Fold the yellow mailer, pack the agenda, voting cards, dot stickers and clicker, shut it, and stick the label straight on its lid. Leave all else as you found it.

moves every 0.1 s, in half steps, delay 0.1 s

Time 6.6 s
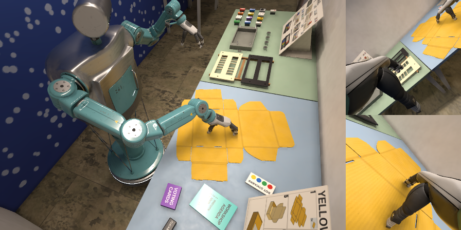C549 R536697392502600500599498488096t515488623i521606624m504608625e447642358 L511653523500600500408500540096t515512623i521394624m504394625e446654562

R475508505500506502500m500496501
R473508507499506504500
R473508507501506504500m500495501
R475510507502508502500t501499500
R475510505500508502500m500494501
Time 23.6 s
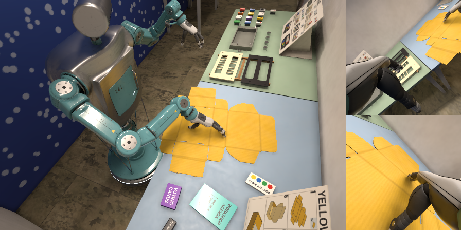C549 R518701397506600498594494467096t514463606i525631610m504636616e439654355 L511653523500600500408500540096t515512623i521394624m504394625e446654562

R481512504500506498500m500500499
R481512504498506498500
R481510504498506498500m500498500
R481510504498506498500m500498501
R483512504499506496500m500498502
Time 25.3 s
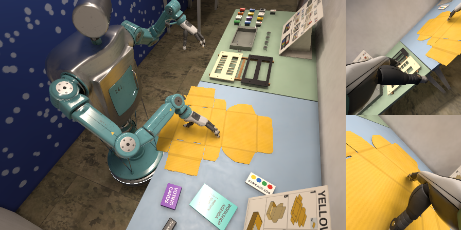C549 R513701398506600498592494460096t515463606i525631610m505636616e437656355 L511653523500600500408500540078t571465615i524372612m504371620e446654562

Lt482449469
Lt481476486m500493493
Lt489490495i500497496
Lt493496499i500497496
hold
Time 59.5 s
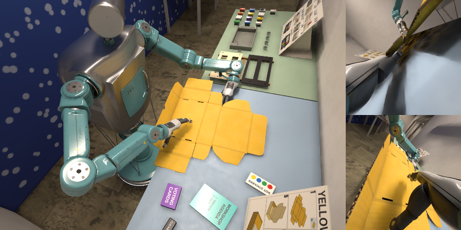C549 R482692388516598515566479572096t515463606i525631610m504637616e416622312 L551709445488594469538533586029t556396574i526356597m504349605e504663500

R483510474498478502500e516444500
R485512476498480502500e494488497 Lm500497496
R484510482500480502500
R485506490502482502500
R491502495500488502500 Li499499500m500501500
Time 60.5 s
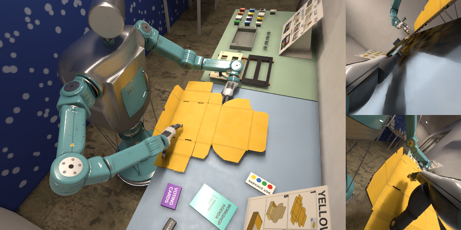C549 R477695382511598517547480586096t515463606i525631610m504637616e414619311 L551709445488594469538533586030t556396574i526356597m504347602e504664500

R506492499
R513484496
R517480494
R517482494
R510490497
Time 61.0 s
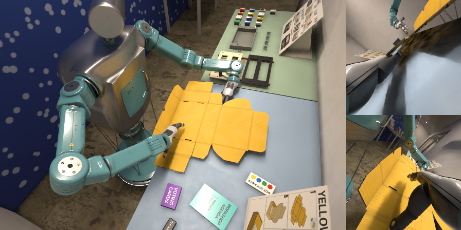C549 R480691381511598517547480586096t515463606i525631610m504637616e414618311 L551709445488594469538533586029t556396574i526356597m504347602e504664500

Li501500500
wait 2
Rt505503503i500501499
Rt533524511i500504497m501503498
Rt559557505i501508492m501509494
Rt561589486i502510489m501511492
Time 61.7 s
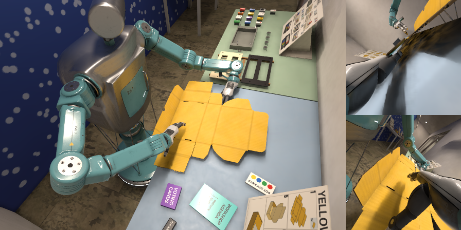C549 R480691381511598517547480586096t524468611i525632609m504637615e415618311 L551709445488594469538533586029t556396574i527356597m504347602e504664500

Rt528604464m500513489 Li499500500
Rt487589460i501506493m500508492
Rt472554475m500505495
Rt478523490
Rt489508497
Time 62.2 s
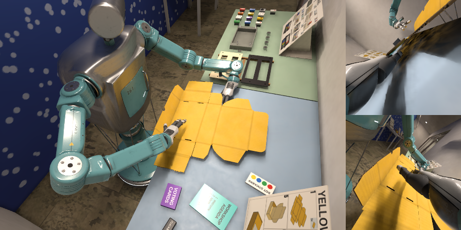C549 R480691381511598517547480586037t569596577i527643597m504652603e415618311 L551709445488594469538533586029t556396574i526356597m504347602e504664500

R500502500t493503500
R500506502502500500500t495501501
R499510504504502502500t497501500 Li501500500
R497516506505502505500
R497520508507502505500
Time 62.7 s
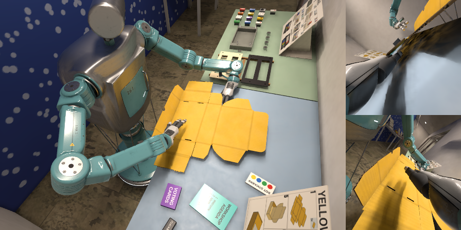C549 R480692381510598519548479585030t555604574i527643597m504653602e415620311 L551709445488594469538533586029t556396574i527356597m504347602e504664500

R497520508508500503500
R497518508506500503500
R497520506505502505500
R497520506505502505500 Li499500500
R497520508507502505500e505514505
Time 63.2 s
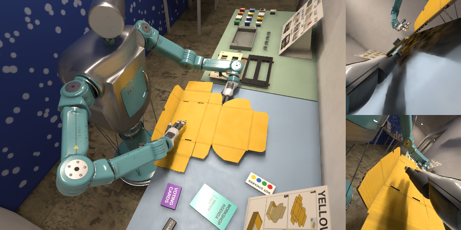C549 R479697383506597525550476583029t555604574i527643597m504653602e416625312 L551709445488594469538533586029t556396574i527356597m504347602e504664500

R497520508507500505500
R497520508506500503500
R497520508506502503500
R497520508506502503500
R497520506506500503500
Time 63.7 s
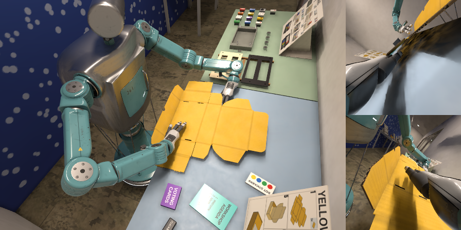C549 R478703386503595530552473581029t555604574i527643597m504653602e416630313 L551709445488594469538533586029t556396574i526356597m504347602e504663500

R499520504504500502500 Li501500500
R500522502
R500522502502502500500
R500520502
R500516502
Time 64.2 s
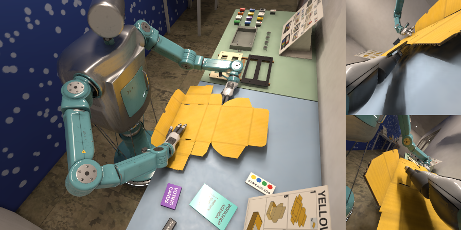C549 R478708387502594534552470580030t555604574i527643597m505655600e416635314 L551709445488594469538533586029t556396574i527357597m504347602e504663500

R500514502500500502500m499498502
hold
Rm498496505
hold
R500504498m498495506 Li499500499
R500506498m498494507
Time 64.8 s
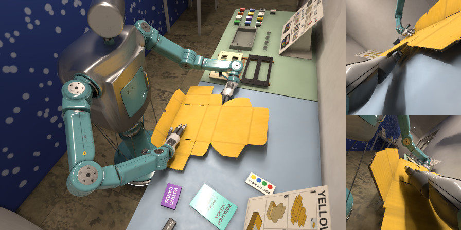C549 R478709387503594535552469579031t555604574i527643597m505657598e416637315 L551709445488594469538533586029t556396574i527357597m504347602e504663500

R498510498m497493508 Lm500499499
R498512498 Li500501500
R498512498
R498512498m497492509 Li500501500m500501500
R498512498m497491510 Li500499499
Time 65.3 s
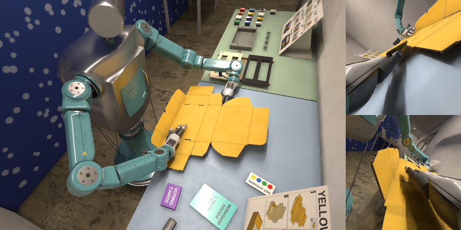C549 R478710387503593535552468579031t555604574i527643597m505657597e415638315 L551709445489594469538533586028t556396574i526359598m504346601e503663500

R498512498 Li500498499
R498512498m497488513 Li501498498m500499500
R496514498m497487514 Li501499500
Rm497487515 Li501499500
Rm497486515 Lm500499499
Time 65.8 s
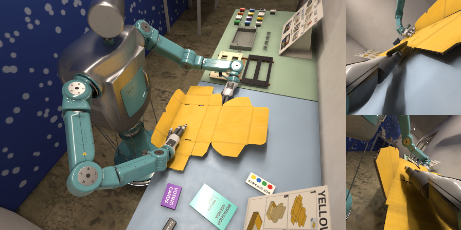C549 R478711387504593536552468579031t555604574i527643597m504657597e415639315 L551709445489594469538533586029t556396574i527358598m504346602e504663500

R496514498m497485516 Li500497497
Rm498486515 Lm500500499
Rm498485516 Li500498497m500499499
Rm498484516 Lm500499499
Rm498484517
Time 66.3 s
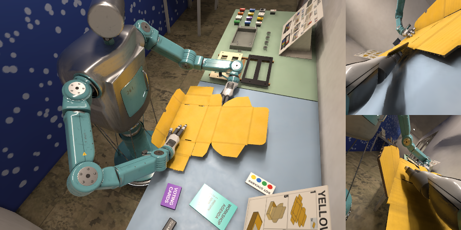C549 R478711387504593536552467579031t555604574i527643597m504657597e414639315 L551709445488594469538533586030t556396574i527355596m505347603e504663500

Rm498483517
R497514496m498482518
R497516496
R495518495m499481519
R495520495m498480519 Li501497495m500499498
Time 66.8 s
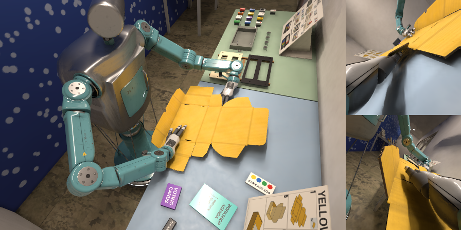C549 R478711387504593536552467579031t555604574i527643597m504657598e414639315 L551709445488594469538533586029t555396574i526358599m505347603e504663500

R495520495 Li501497495m500500498
R494520497m499478521 Li501497494m500499497
Li501497494m499498495
R493522495m499478521
Rm499477521 Li500497493m499498494
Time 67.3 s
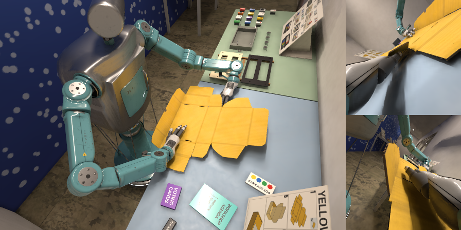C549 R478711387505593537552466579031t555604574i527643596m504657598e414640316 L551709445489594469538533586029t556396574i527356597m504348604e503663500

Li500499495m500497494
Li500499496
R493524495i500499501m498474523 L502496500498500502500
Rm498473524 Li500498499
Rm498472524 Lm500499499
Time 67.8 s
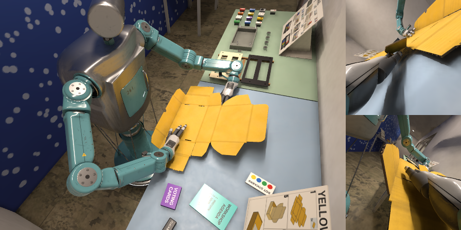C549 R478712387506593538552465578032t555604574i527644596m505658597e413641316 L551709445488594469538533586030t556396574i527356592m504347599e504663500

Ri500499502m498471525 Li500499500m500499500
Rm498470525
Li500500501m500499500
Ri500500501m498469525 Lm500499500
Ri500500499 Li500500501m500499500
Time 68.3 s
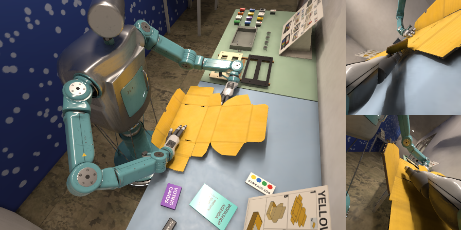C549 R478712387506592538552465578031t555604574i527643597m504656598e413641316 L551709445488594469538533586030t555396574i527356595m504347600e504663500

Rm499469525 Lm500498498
Rm499469525 Li500500501m500499499
Ri500501499m499469525 Lm500500501
Rm499468525
Ri500501498m499468525 Li500499499
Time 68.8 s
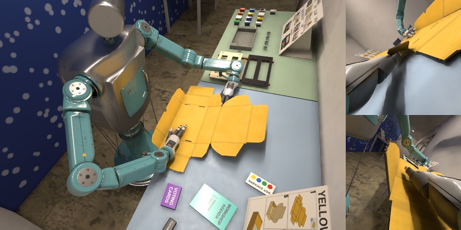C549 R478712387506593538552465578030t555604574i527643598m504655599e413641316 L551709445488594469538533586029t556396574i527358598m504347602e504663500

Ri500501498 Li500498498m501499499
Rm500468525 Li500497497m501500499
Ri500501498
R491526495m500468525
R491528495 Li500498498m501497497
